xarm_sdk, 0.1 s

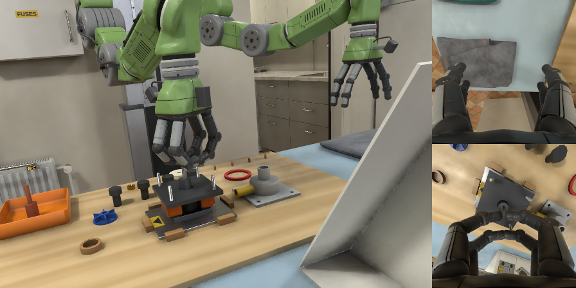R 586 -127 110, 0 0 -100, -45 89 0, 2, tips 18 -9 130, 18 9 130, -18 5 129, -18 -5 129. L 478 386 153, 0 0 -100, 0 -100 0, 126, tips 18 74 147, 18 -74 147, -18 -74 147, -18 74 147. Base. Camera 1091 -290 280, -89 38 -25, 41 91 -9
right.set_servo_cartesian([586.4, -127.1, 109.6, -179.9, -0.2, -153.2])
right.set_gripper_position(15)
right.move_thumb(18.1, -9.2, 130.5)
right.move_index(18.4, 9.0, 130.4)
right.move_middle(-18.4, 5.1, 129.0)
right.move_ring(-18.4, -4.9, 128.8)
left.set_servo_cartesian([478.1, 386.2, 153.0, 180.0, 0.1, 0.0])
left.set_gripper_position(850)
left.move_thumb(18.4, 74.0, 146.6)
left.move_index(18.4, -74.1, 146.5)
left.move_middle(-18.4, -74.1, 146.5)
left.move_ring(-18.4, 74.1, 146.5)
base.move(0.0, 0.0, 0.0)

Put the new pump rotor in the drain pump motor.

right.set_servo_cartesian([586.8, -127.0, 97.8, -180.0, -0.1, -153.3])
right.set_gripper_position(0)
right.move_thumb(18.3, 6.1, 118.8)
right.move_index(18.4, -14.7, 112.4)
right.move_middle(-18.4, -15.4, 112.5)
right.move_ring(-18.4, 15.5, 112.5)
left.set_servo_cartesian([478.1, 386.4, 152.9, 180.0, 0.1, 0.0])
